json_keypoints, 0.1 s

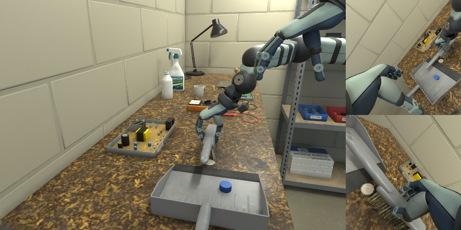R 634 26 61, -1 2 -100, 100 6 -1, 30, tips 14 15 104, 23 57 106, 3 57 105, -11 57 102. L 470 261 312, 1 0 -100, -100 0 -1, 81, tips 13 10 103, 18 -89 104, 3 -89 105, -11 -90 102. Camera 555 720 394, 26 -90 -35, -96 -27 -2
{"right": {"points": [635.2, 23.1, 181.3, 609.6, 24.3, 61.5, 659.2, 27.4, 61.2], "thumb": [14.1, 14.9, 104.4], "index": [22.6, 57.0, 105.9], "middle": [3.3, 57.4, 104.9], "ring": [-10.8, 57.0, 102.3]}, "left": {"points": [468.7, 261.4, 431.6, 419.5, 261.1, 311.2, 520.1, 261.1, 312.1], "thumb": [12.6, 10.3, 103.3], "index": [17.7, -89.0, 104.3], "middle": [3.3, -89.5, 105.3], "ring": [-10.6, -90.1, 102.1]}}

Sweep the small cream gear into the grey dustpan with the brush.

{"right": {"points": [633.1, 2.9, 182.3, 614.5, 6.2, 62.6, 649.0, 8.0, 62.2], "thumb": [17.6, 56.6, 85.9], "index": [16.7, 32.2, 95.3], "middle": [3.5, 46.7, 100.4], "ring": [-10.7, 49.3, 99.7]}, "left": {"points": [468.6, 261.2, 431.9, 419.5, 261.0, 311.5, 520.1, 261.0, 312.4]}}
